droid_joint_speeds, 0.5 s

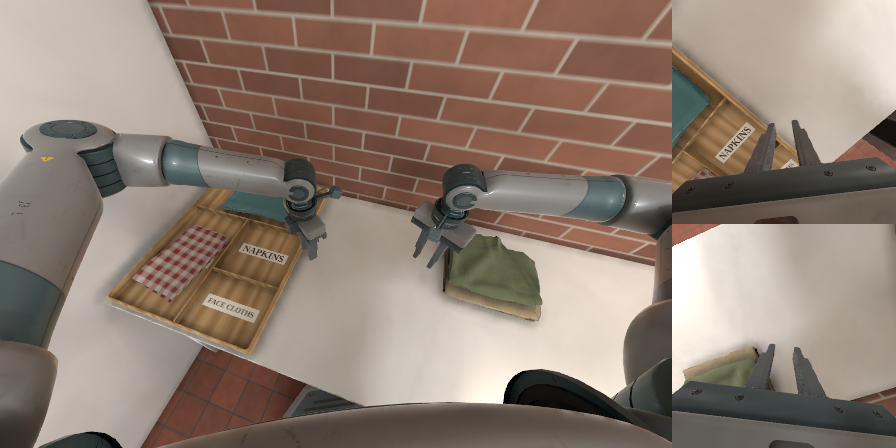R joints 73 60 -89 129 74 -85 -57, 451 -292 1002, 0 1 -100, 80 60 0, 34. L joints 88 19 -107 108 82 -74 28, 518 22 992, 0 0 -100, -89 -46 0, 30. Torso joints 859. Base. Head -7 51. Camera 133 -12 1578, 63 -7 -78, -11 -99 0

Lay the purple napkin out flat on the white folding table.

[0.00, -0.01, 0.00, 0.00, 0.00, 0.00, 0.00, 0.74, 0.00, 0.01, 0.00, 0.00, 0.00, 0.00, -0.01, 0.77, 0.000, -0.108, -0.078, -0.530, 0.00, 0.00]
